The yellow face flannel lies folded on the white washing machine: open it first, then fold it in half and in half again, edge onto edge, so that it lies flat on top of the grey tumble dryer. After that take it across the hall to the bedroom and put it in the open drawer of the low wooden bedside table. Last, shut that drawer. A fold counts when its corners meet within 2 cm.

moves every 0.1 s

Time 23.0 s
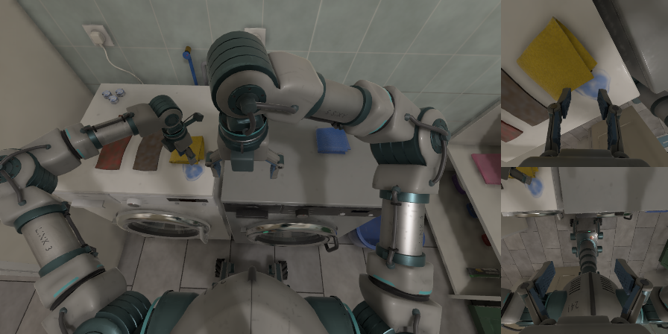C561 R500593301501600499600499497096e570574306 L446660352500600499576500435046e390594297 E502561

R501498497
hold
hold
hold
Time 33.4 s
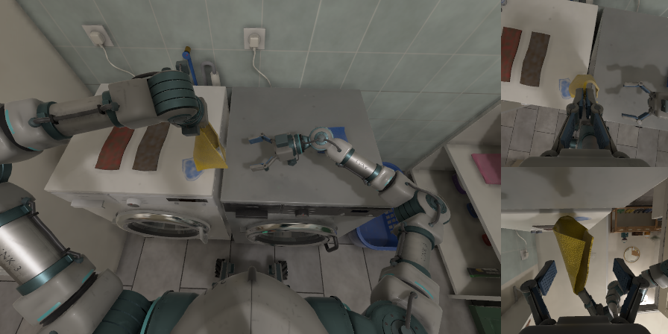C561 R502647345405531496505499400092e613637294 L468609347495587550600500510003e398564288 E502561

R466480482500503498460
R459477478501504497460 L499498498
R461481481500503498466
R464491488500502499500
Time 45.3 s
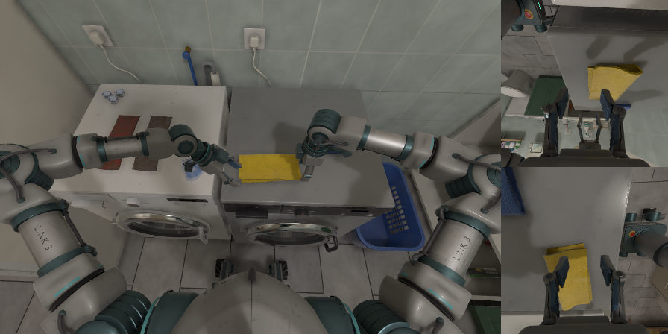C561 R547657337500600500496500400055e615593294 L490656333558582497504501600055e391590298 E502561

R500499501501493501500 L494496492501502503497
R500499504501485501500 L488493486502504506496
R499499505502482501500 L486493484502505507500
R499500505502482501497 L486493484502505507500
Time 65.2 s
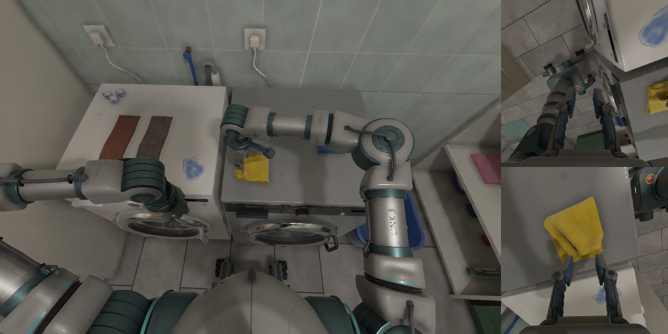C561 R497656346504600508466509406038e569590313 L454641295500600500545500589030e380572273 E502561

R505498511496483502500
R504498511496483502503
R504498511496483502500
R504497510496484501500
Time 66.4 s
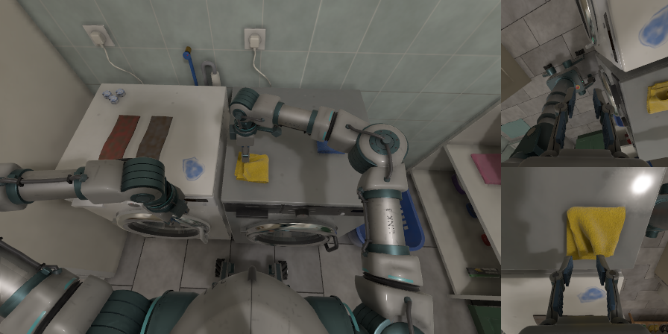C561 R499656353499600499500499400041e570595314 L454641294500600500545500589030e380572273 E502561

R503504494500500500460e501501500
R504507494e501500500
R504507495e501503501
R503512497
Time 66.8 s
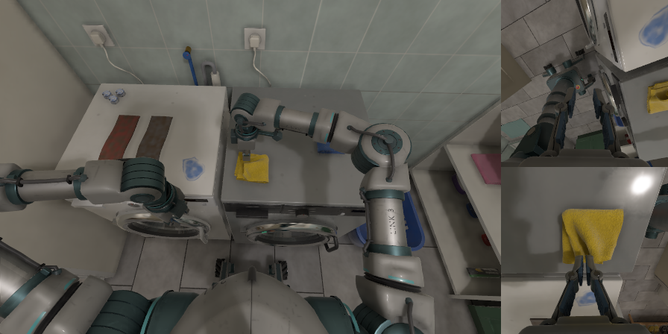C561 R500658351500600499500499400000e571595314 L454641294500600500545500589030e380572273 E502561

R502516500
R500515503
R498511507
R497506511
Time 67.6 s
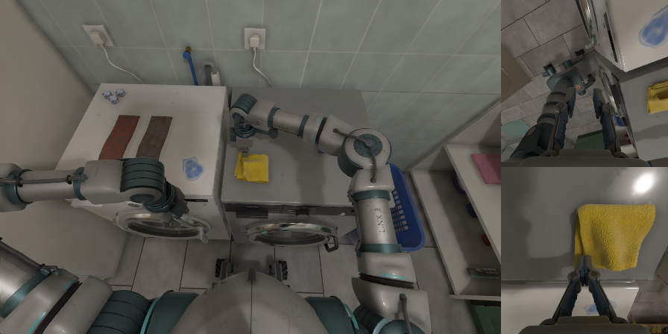C561 R498666360499600499500499400000e565601316 L454641294500600500545500589030e379572273 E502561

R500492513501500500510
R501483503501500500508
R503474491501500500540
R506473472
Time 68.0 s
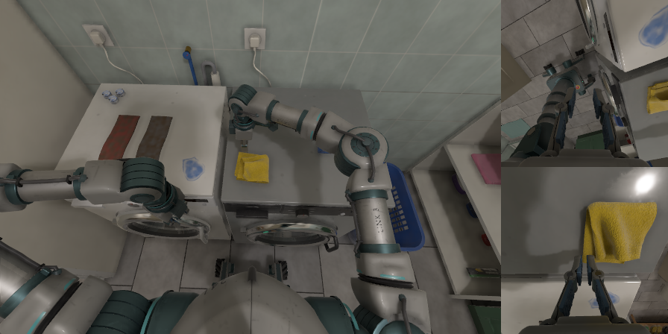C561 R498660362500600500500500400007e564598315 L454641294500600500545500589030e380572273 E502561

R507478460
R505487470
hold
R501499498
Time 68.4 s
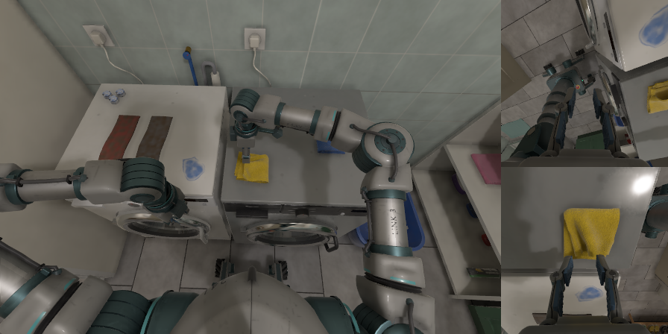C561 R499654351499600500500500400040e571593314 L454641294500600500545500589030e379572273 E502561

hold
hold
hold
R506497498502503507505 L508502508503505495500
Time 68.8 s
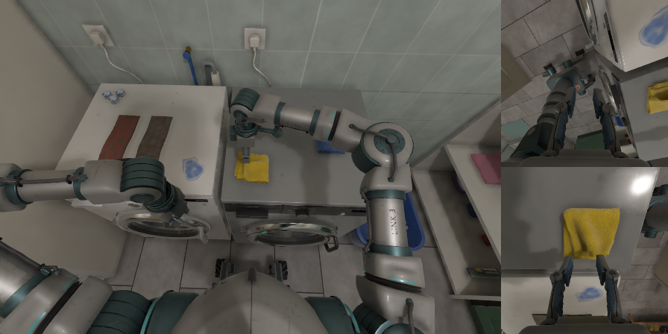C561 R499654351500600500500500400040e571594314 L454641294500600500545500589030e379572273 E502561

R511496498504506513510 L514505519506510490504
R515496498505507516500 L517506523508512488500
R514495497505507517504e542507490 L517505523509513488503
R514495497505507516500e540506488 L516506522509513487500
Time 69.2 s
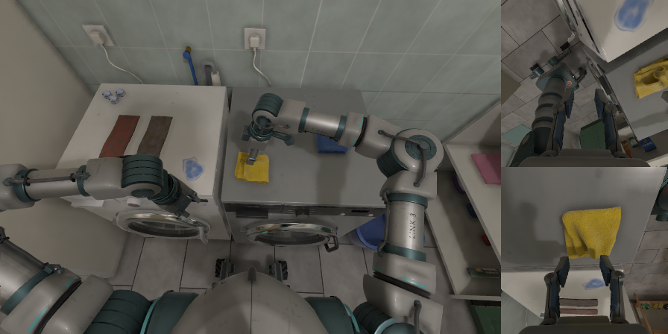C561 R504653350479597508490505401055e588595310 L460644303517598509558483580036e377578274 E502561

R514494497505507516505 L515506522509513487500
R513495497504506516500 L515506523509513487500
R513495497504506516505 L516506523508513487504
R514495498505507516500 L516505523508512487500e497516505
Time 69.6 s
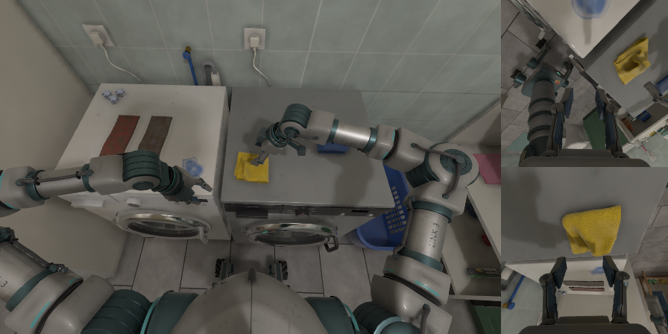C561 R509651350458589517478509403066e604600304 L467647313537592514567463564040e374587276 E502561

R514495498505507516504 L516505523509512487500e499515506
R514494497505507516500 L516505523509513488500e499516508
R514495497505507516505 L516506522509513488504e500516509
R514495498505506517500 L516506523509512487500e501517510
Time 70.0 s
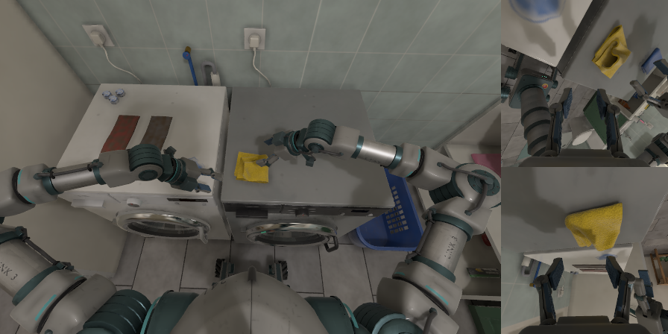C561 R515650349441575529466509407075e618606295 L473650324555582516569444546044e373593279 E502561

R514495498505506516505 L516506522509512487500e503519512
R514494497504507516500 L515505522509513487500e504520513
R513495497504507516504 L515505522509513487504
R513495498505507516500 L515505523508512487500
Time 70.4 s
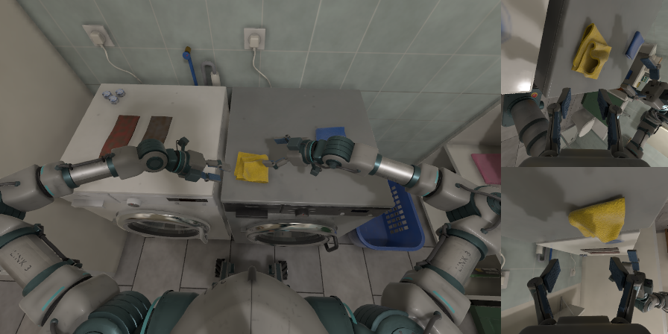C561 R520648349429558540454506411085e628613285 L479653334572568513564427525048e374601284 E502561

R514495498505507516505 L515506522508512487500
R514494497505506516500 L516506522509512487500
R513495497505506515500 L514505520508512488500
R508496497503504510500 L509503512505507492500
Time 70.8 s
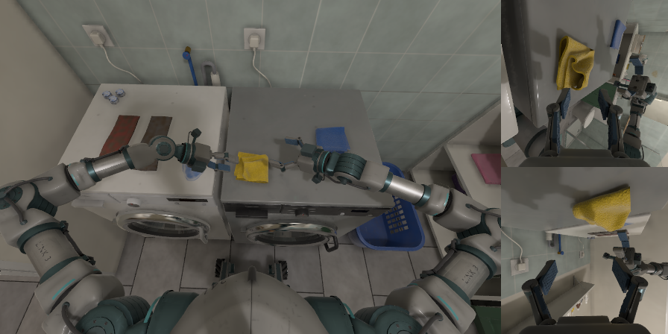C561 R526646348422537551445501416090e634620275 L485656343585553505553415505048e378614291 E502561

hold
L500498499501500499500
hold
hold
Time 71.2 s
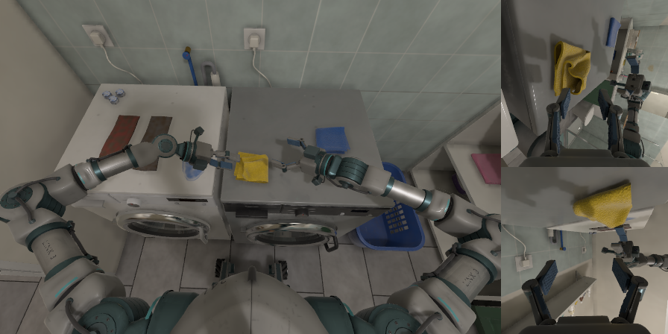C561 R527646348422534552444500417090e635621273 L486656344586550504550413503048e379617291 E502561

hold
hold
R498499499
L500498499
hold
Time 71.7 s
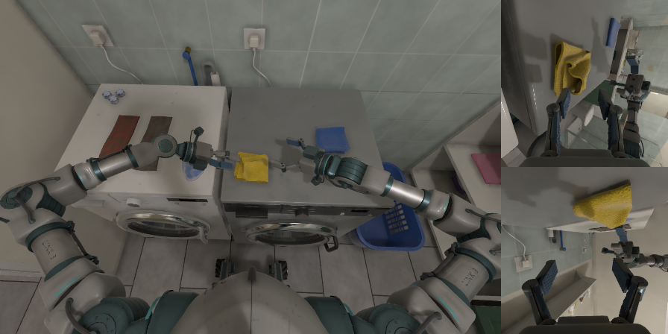C561 R526646348422534552444499417090e635621273 L486656344586550504550414503048e379617291 E502561

hold
hold
L511503498
L521507497
L525508497e516500517
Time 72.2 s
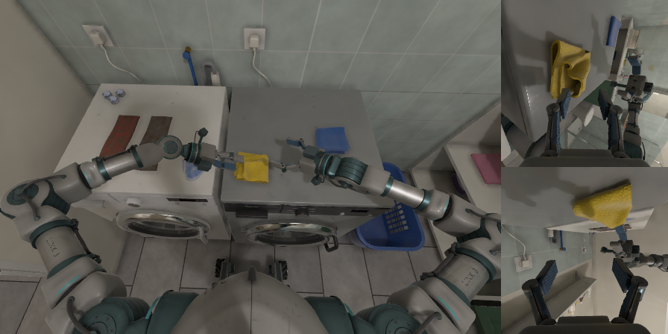C561 R526646348422534552444500417090e635621274 L491658344586550504550414503048e382617294 E502561

L524506498e516499516
L522505498e516500515
R499498498 L519503497
L513497495
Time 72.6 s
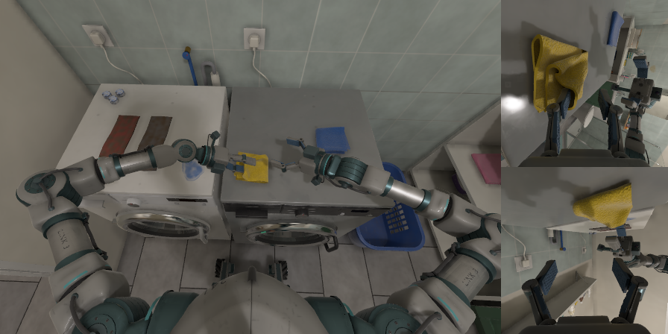C561 R526646348422534552444499417090e634621273 L500661343586550504550414503048e387616300 E502561

L507490494
L502488491500499500500
L500490488500498500500
L499494485500496500500
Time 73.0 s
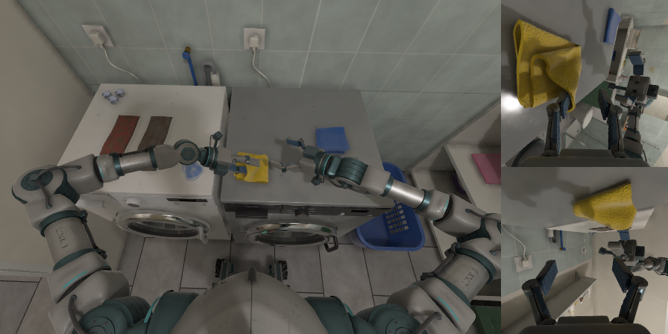C561 R526646348422534552444499417090e634621273 L502658340586550505550414504048e387612299 E502561

L498497483500494500500
L498499481500493500500
L499500482500494500500
L499499488500496500500
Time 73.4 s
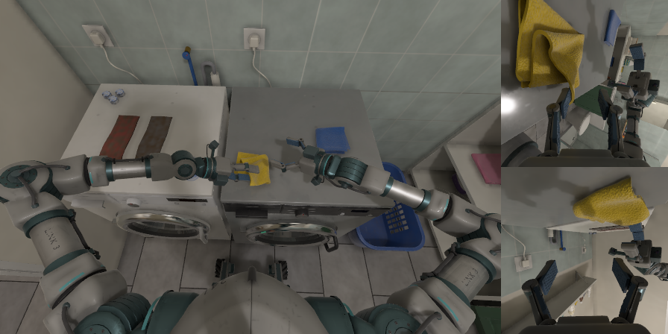C561 R526646348422534552444500417090e634621274 L502658333585550514549413508048e386603297 E502561

hold
hold
L500499499
hold
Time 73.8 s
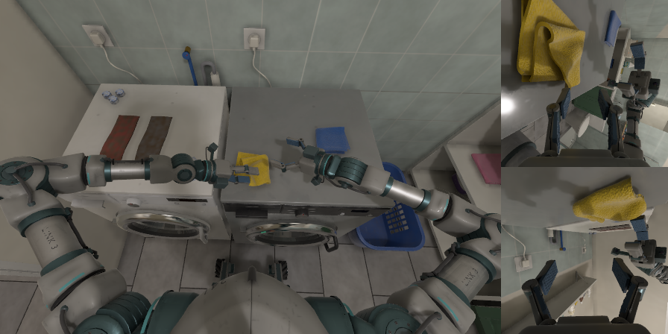C561 R526646348422534552444499417090e634621273 L501658332585550515549414509048e386600297 E502561

L497499498
L488501496
L482504495
L482508495
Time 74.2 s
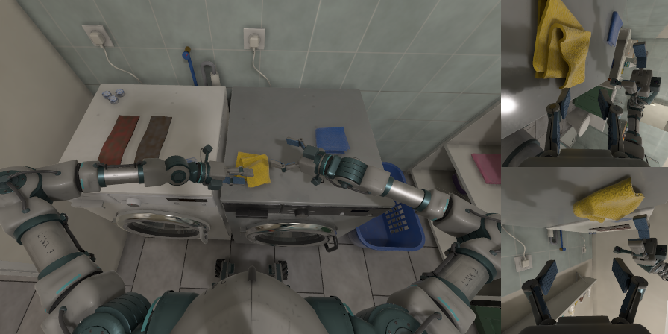C561 R526646348422534552444499417090e634621274 L496659331585550515549414509048e382603294 E502561

L487511495500500500496
L492515495
L497514496e500508501
L499508497
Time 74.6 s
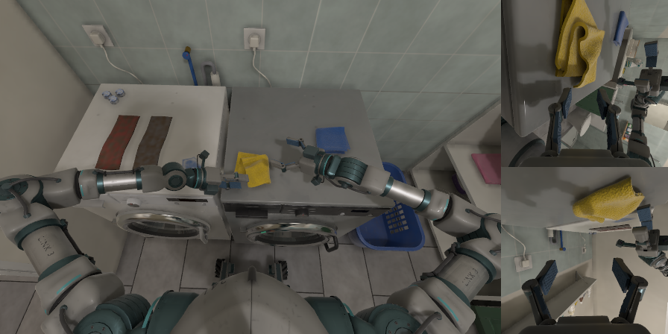C561 R526646348422534552444499417090e635621274 L493665330585550515549414509044e379608291 E502561

hold
hold
L500498499
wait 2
L499496506501503495496
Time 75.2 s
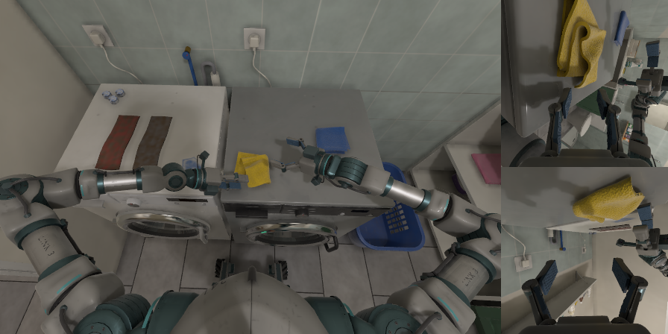C561 R526646348422534552444500417090e634621273 L493665330585550515549414509044e379608292 E502561

L497493514502506489500
L497496518502506487500
L502498520502506487500
L510500514501504490500
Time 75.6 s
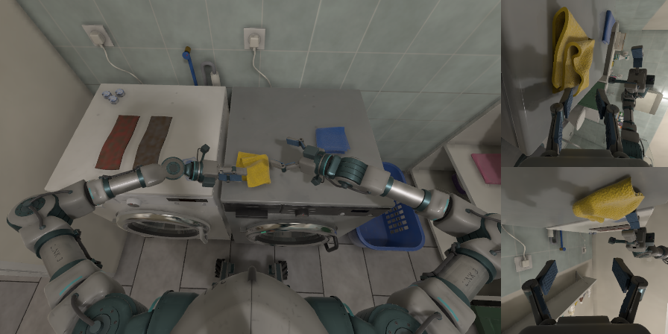C561 R526646348422534552444500417090e635621274 L493664337593536508536407503040e379629289 E502561

L516500506
L520499500501500498500e513503513
L521499498
L518500496500499500500
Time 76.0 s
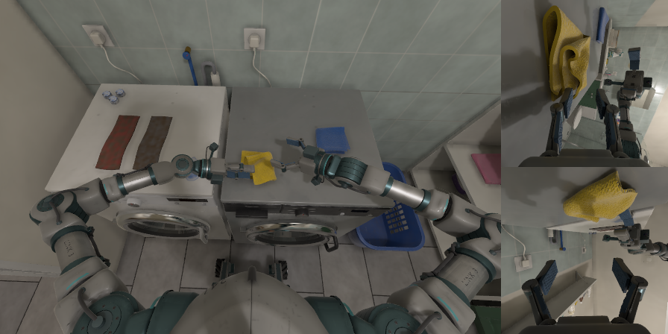C561 R526646348422534552444500417090e635621274 L501665339595531506531405502040e383633293 E502561

L514500492500498500500
L508499487500497500500
L503499484500495500500
L501499482500494500500
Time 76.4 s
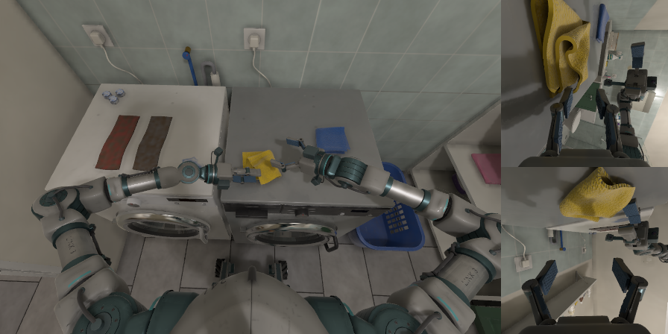C561 R526646348422534552444499417090e634622274 L505665335594531511531405504040e384630294 E502561

L501500481500494500500
L500499486500496500500
hold
L500499498
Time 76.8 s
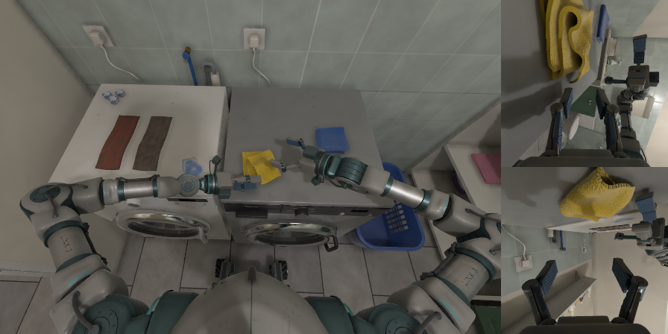C561 R526646348422534552444500417090e634622274 L505666330594531517530405506040e383625295 E502561

L500499499
hold
R502498498500498500500 L499496498500502503500
R507497498500495500500 L498492498500504508500
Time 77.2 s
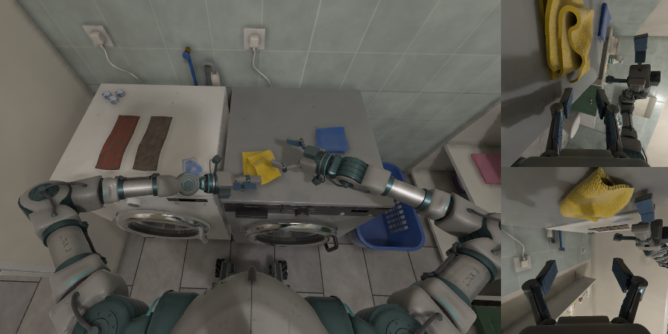C561 R527646348421534551446499416090e635621273 L505665329593534515533406505040e383623295 E502561

R511496499501494500500 L498489498499505512503
R514496500501493500500 L497488499499506515500
R514496499500491500500 L497487498499507517500
R514495498500490501500 L496487499499508518500
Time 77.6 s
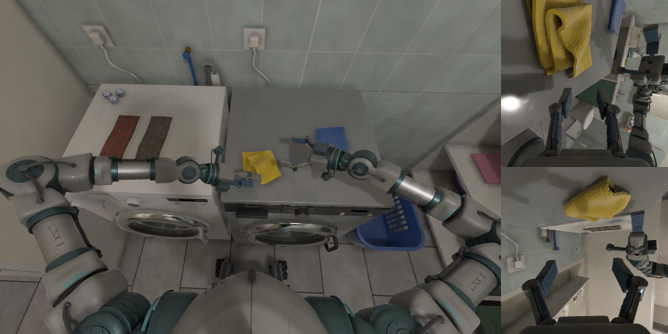C561 R533645348415534541456499410090e636619270 L504660329584553506553415503043e388602299 E502561

R514495498501490501500 L496487499499508519500e524455507
R513496498501491500500 L498488499500509518500e523462506
R511496498500491500500 L500489500501510516500e523473507
R509496499500492501500 L501492500503513513500e519486508
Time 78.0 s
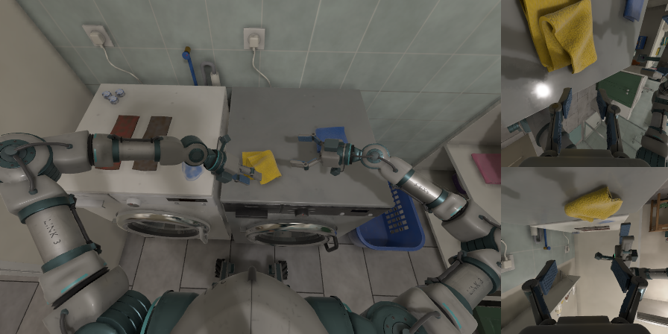C561 R538644347410533530469500405090e637625268 L503656329569572496572431493043e397586302 E502561

R507497499500493501500 L502493501504515510500e517494509
R505498498500493500500 L502496501505516509500
R505497498500493500500 L503496501505516509500
R505498499500493500500 L504497501505516509500
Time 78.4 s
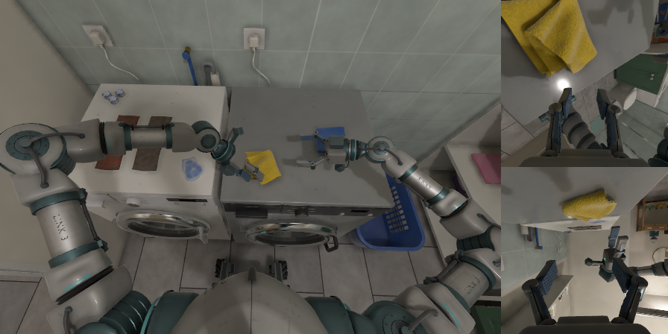C561 R541643347407532520479499402090e636626269 L504654330556582486576442471043e404583305 E502561

R505498499500493500500 L504497502505516509500
R504498499501493500500 L504496502506517509500
R504498498501493500500 L503496502506516509500e525493508
R504498498500493500500 L503497502506516509500e526492507
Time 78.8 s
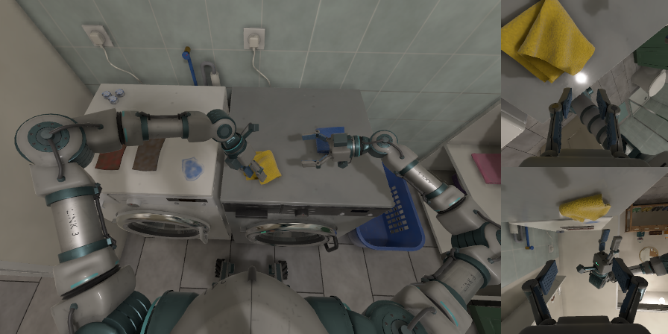C561 R544643347406531511489500401090e635628271 L506653332541589481573456448043e413581308 E502561

R504497498500494500500 L503497501505516509500
R504497499500494500500 L503498501505516509500
R503497499500493501500 L503498502505516509500
R503498498500493501500 L503498502506516509500
